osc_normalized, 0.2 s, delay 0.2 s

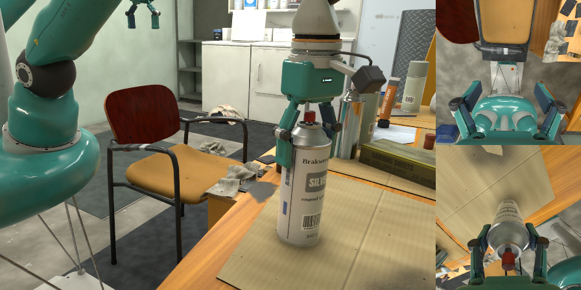R 120 -724 915, 0 0 -100, -87 50 0, 65. L 528 -9 1077, 0 0 -100, 0 -100 0, 96. Camera -330 -864 1087, 79 51 -33, 55 -84 1

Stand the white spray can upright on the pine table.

[0.001, -0.004, -0.007, 0.000, 0.000, 0.000, -0.16, 0.000, 0.000, 0.000, 0.000, 0.000, 0.000, -1.00]
